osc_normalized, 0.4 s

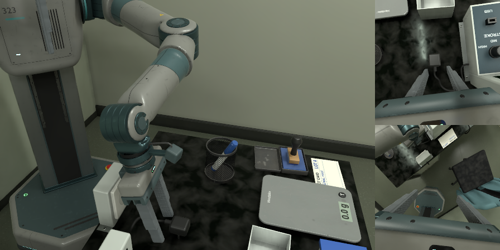R 511 -79 370, 0 0 -100, 0 -100 0, 128. L 777 110 31, 17 17 -97, 73 -68 1, 61. Camera 1210 -76 584, -73 42 -53, 49 87 1

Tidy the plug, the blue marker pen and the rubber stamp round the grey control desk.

[0.000, 0.000, 0.000, 0.000, 0.000, 0.000, -1.00, 0.084, 0.103, 0.001, 0.169, -0.175, -0.060, 0.12]
